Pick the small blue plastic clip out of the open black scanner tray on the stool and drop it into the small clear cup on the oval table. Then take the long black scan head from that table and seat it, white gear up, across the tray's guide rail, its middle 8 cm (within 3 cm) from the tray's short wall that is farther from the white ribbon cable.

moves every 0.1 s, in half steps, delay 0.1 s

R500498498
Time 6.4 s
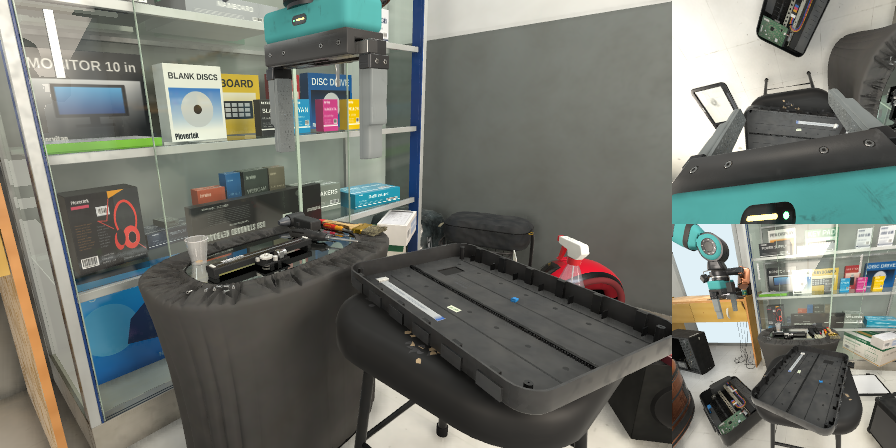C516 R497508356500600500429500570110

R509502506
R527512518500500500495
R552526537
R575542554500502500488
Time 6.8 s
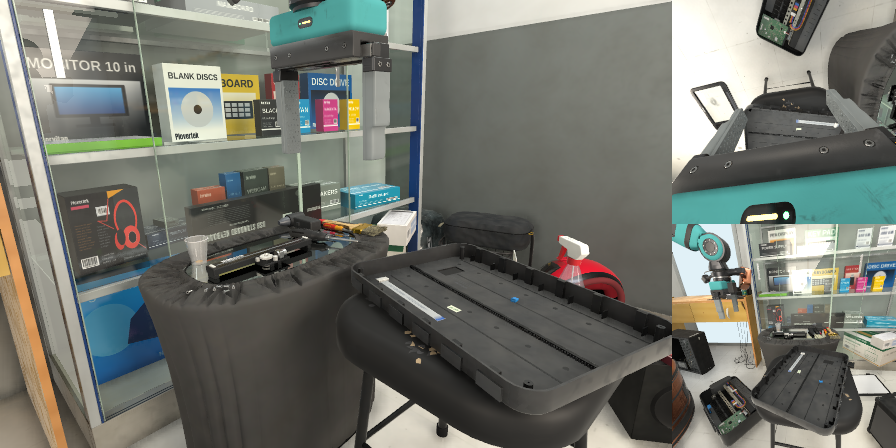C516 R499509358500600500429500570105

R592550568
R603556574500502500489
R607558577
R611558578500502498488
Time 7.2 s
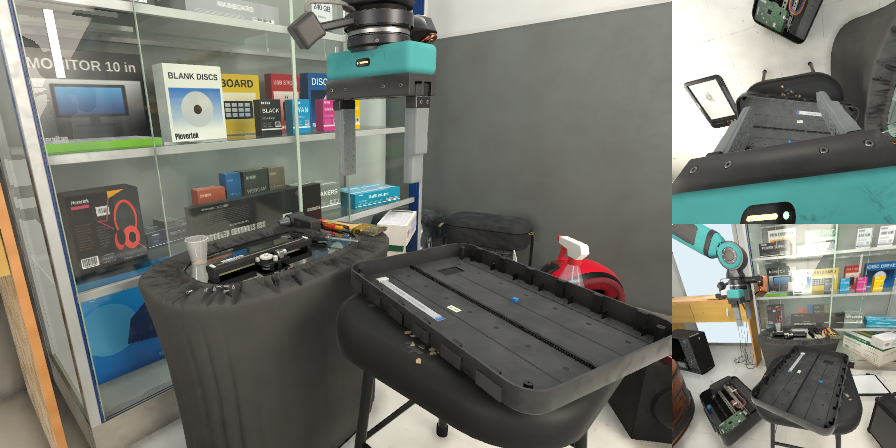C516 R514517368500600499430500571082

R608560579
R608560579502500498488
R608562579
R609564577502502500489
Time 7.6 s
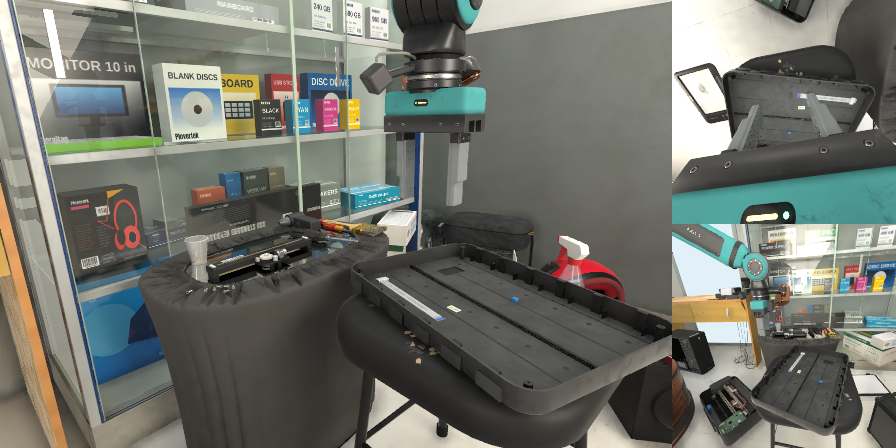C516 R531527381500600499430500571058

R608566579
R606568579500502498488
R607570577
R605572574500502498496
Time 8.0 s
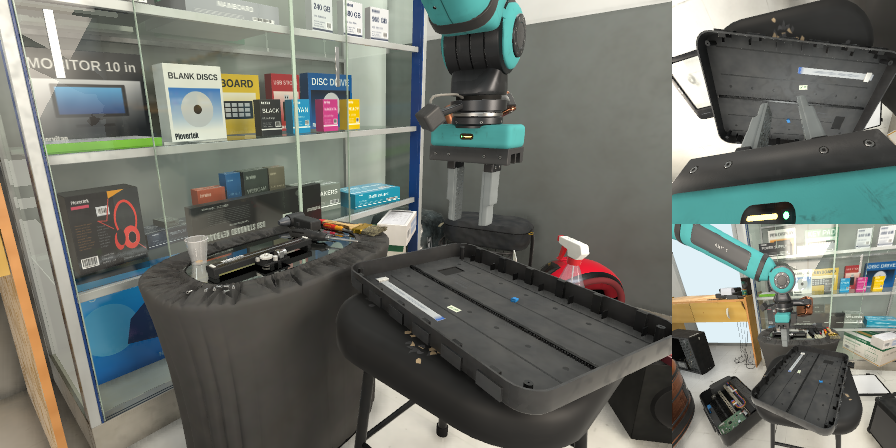C516 R546537392499600500431500572035

R603576574
R599580573
R594586570
R585590562
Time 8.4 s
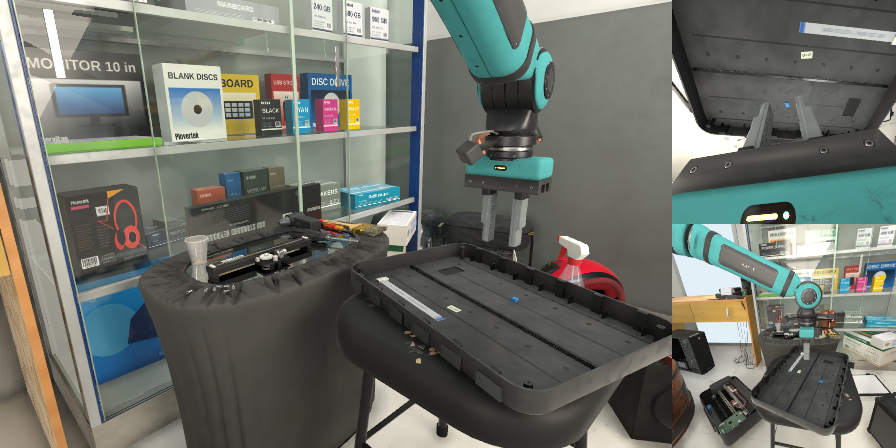C516 R565551406499600499431500573031

R568586548
R545576532
R523552515
R509528506
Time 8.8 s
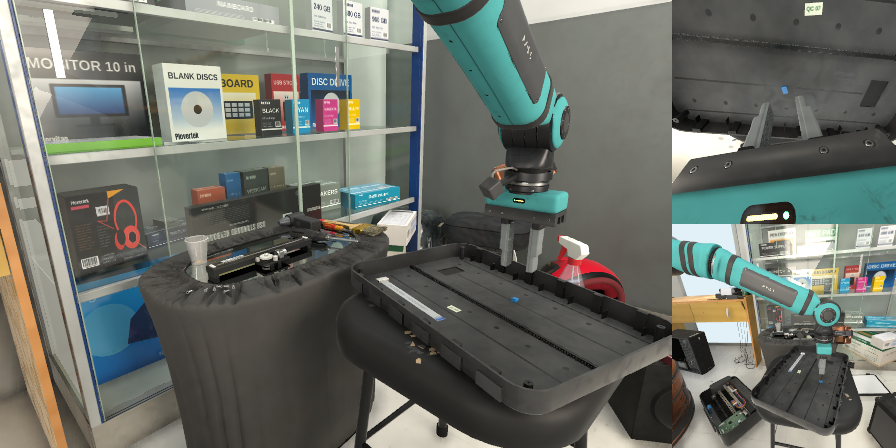C516 R576564413499600499431500573031

hold
R500502500
hold
hold
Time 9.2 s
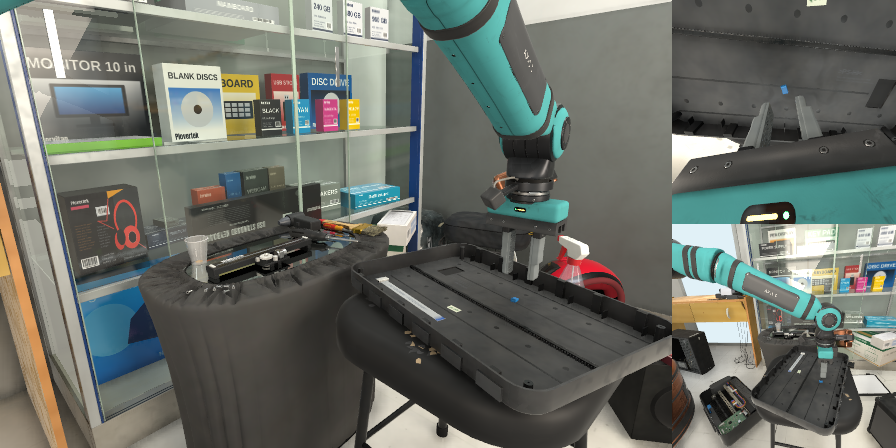C516 R576567414500600500431500573031

hold
hold
R498496498
R498494498
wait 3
R498500498
R496514497
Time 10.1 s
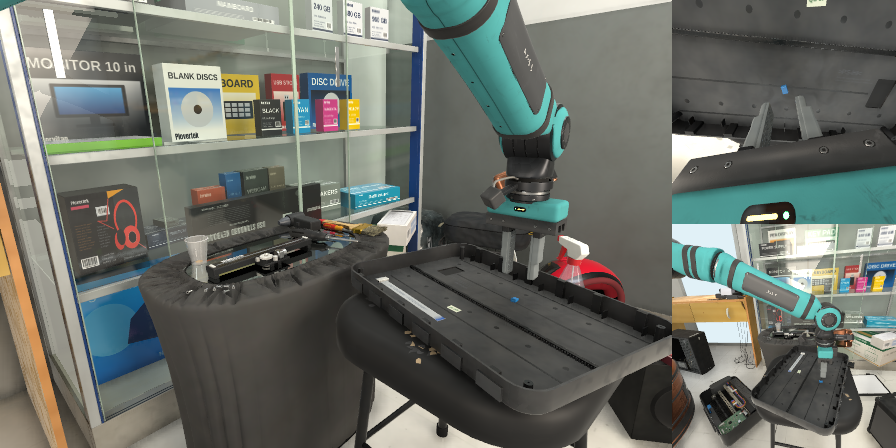C516 R576567414500600500431500573031

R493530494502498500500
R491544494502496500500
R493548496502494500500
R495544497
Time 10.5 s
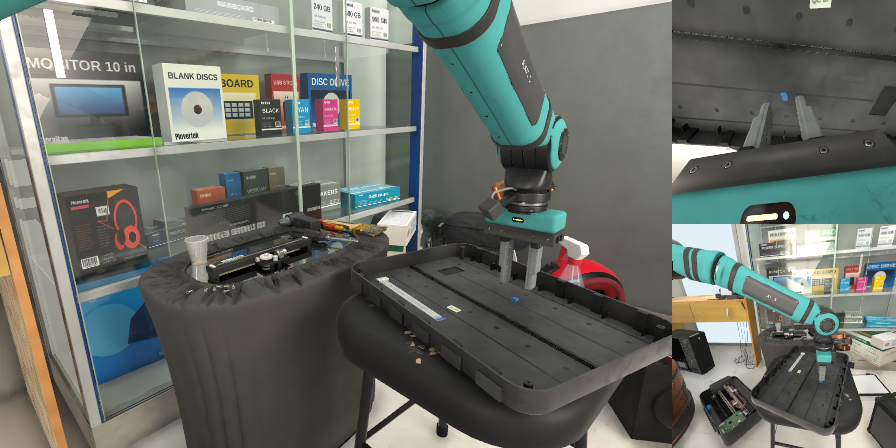C516 R575572413500600500430500572031

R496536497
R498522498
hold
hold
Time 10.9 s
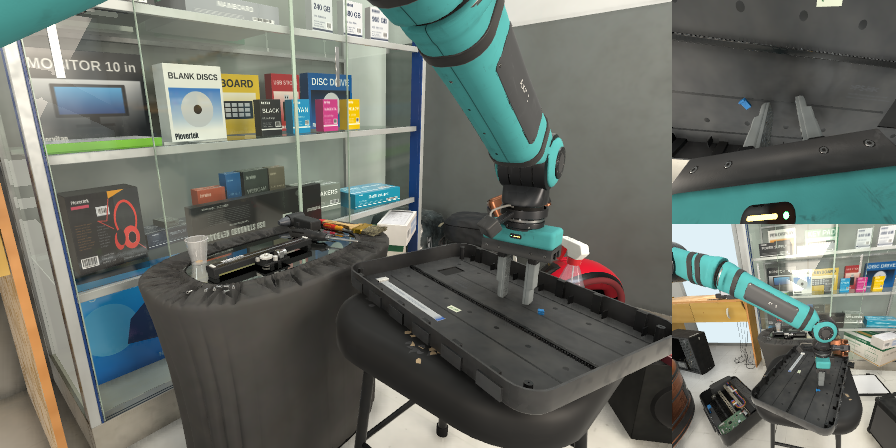C516 R575577413500600500429499571031

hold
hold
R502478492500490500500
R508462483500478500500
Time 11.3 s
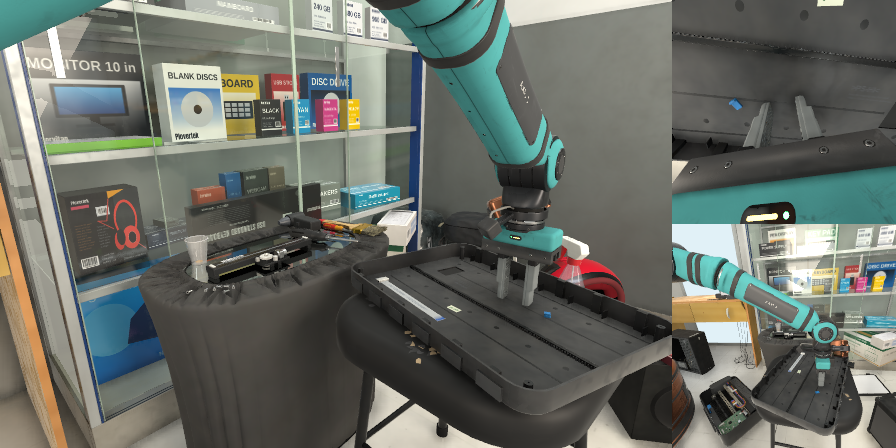C516 R575578413500600500429499571031

R521456459500464500500
R530466441500458500500
R536492432498458500500
R532516435498464500500
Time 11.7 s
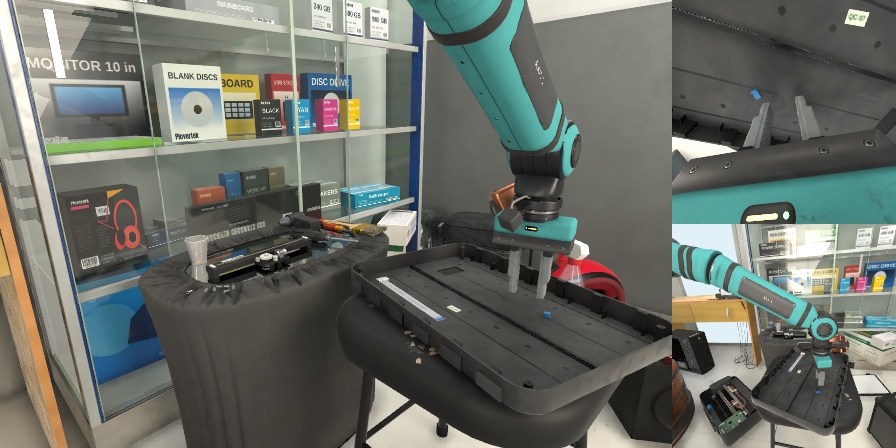C516 R578572407500600500417500556031

R524530454
R512532472500488500500
R504522489
hold
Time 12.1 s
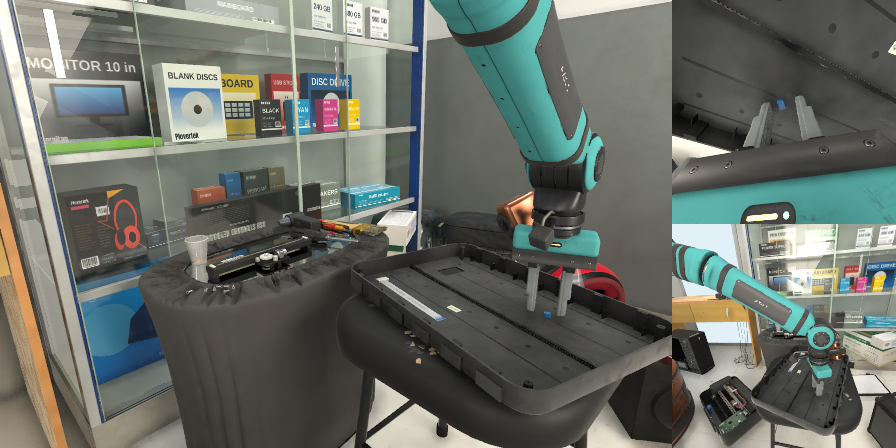C516 R582577400500600500411500545031

R500502498
hold
hold
hold
R500496500500500500476
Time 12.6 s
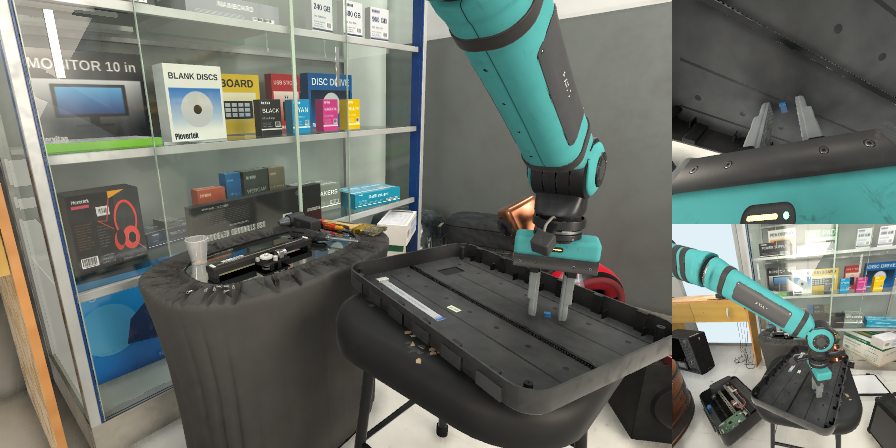C516 R582578399500600500411500545031

hold
hold
R498498498
R498498498500500500497
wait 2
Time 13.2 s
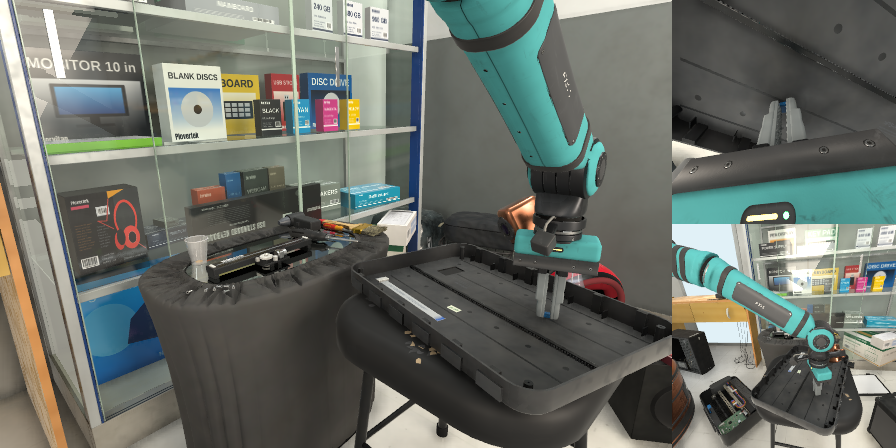C516 R582578399500600500411500545008

R500474500
R498448500
R487410503
R471386510
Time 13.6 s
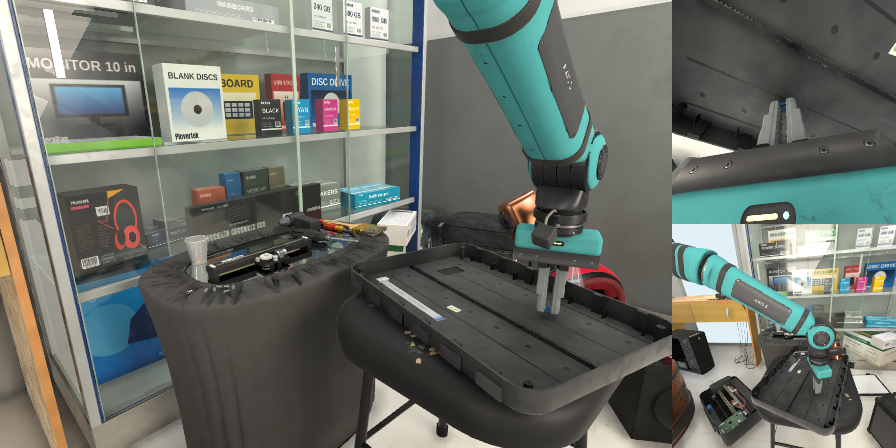C516 R582574399500600500411500545008

R442384523500504498500
R414396533500506500500
R387420544500508500500
R372442549500510500500
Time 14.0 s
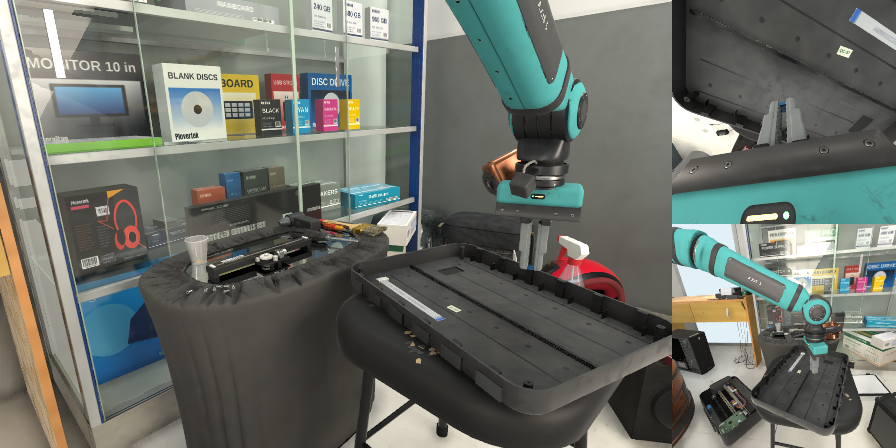C516 R573557403500600500412500547008

R363462552500510500500
R359476553500510500500
R358484555500510500500
R356490554500510500500
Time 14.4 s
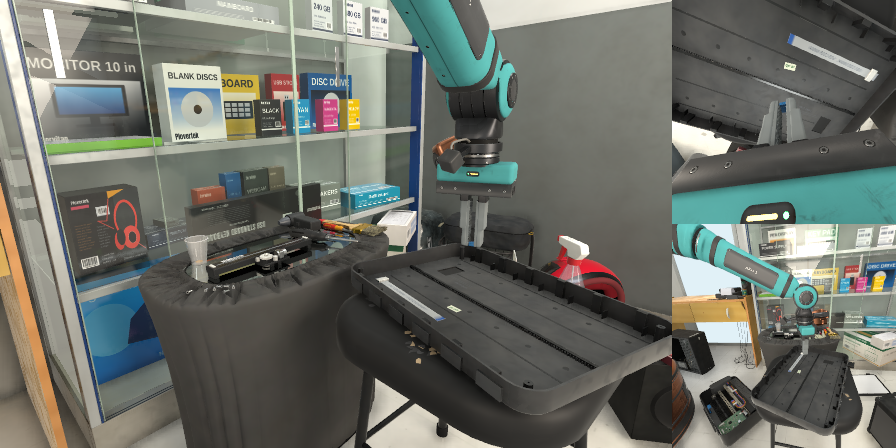C516 R551551412501600500414501551008

R356494554500510500500
R356496554502510500500
R358498555502508502500
R358496555502508502500
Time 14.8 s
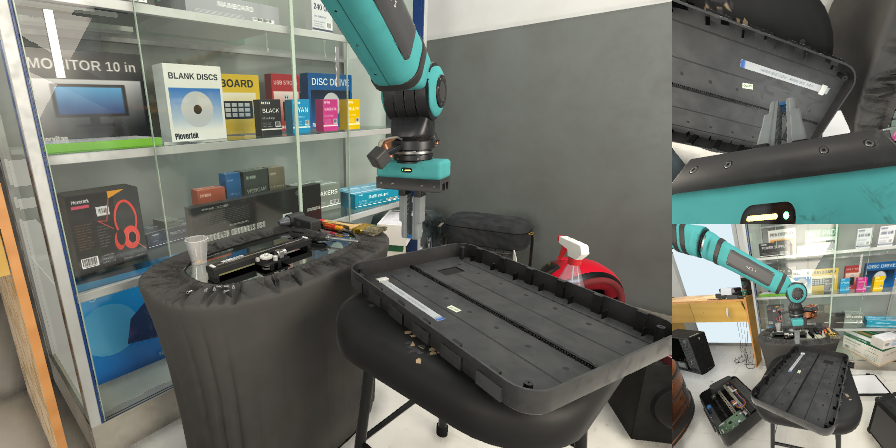C516 R532551420501600500417501556008

R359496553500510502500
R357496552500510500500
R356496554500510500500
R356496554502510500500
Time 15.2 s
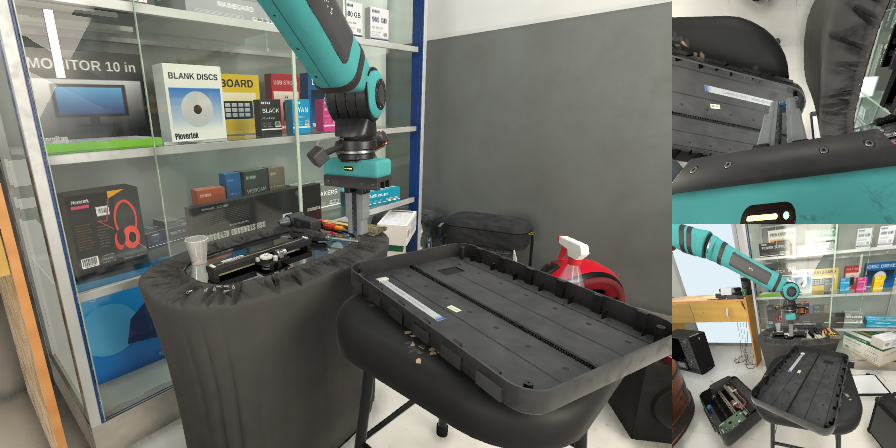C516 R506551430501600499420501560008

R358496555502510500500
R359498553502510500500
R358498555500508500500
R356498554500508502500
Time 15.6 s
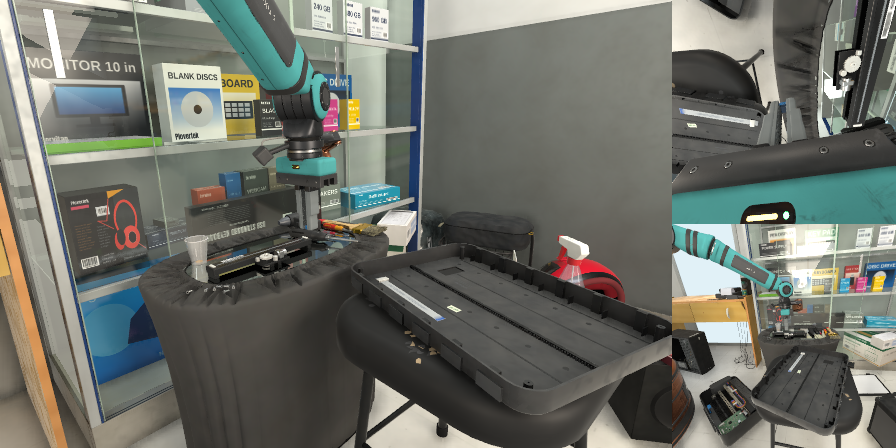C516 R484551439501600500424501565008

R356496554500510502500
R358496555502510502500
R359496553502510500500
R359498553502508500500
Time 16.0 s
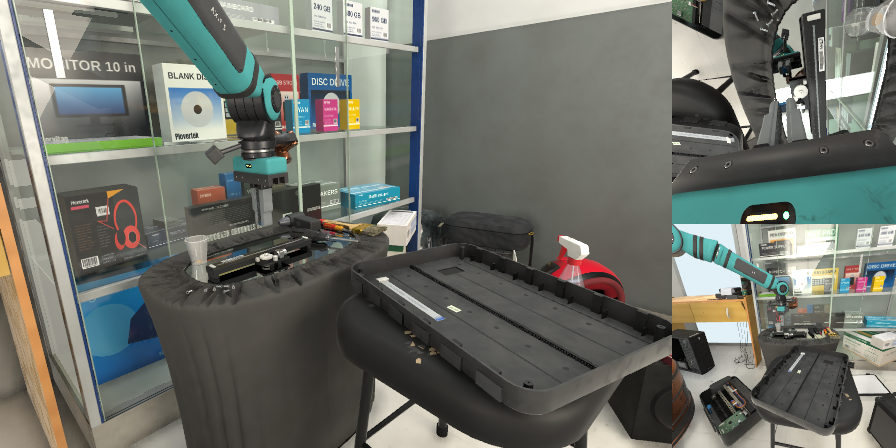C516 R461551448501600500427501568008

R356500554
R359508553
R367518551
R381530545
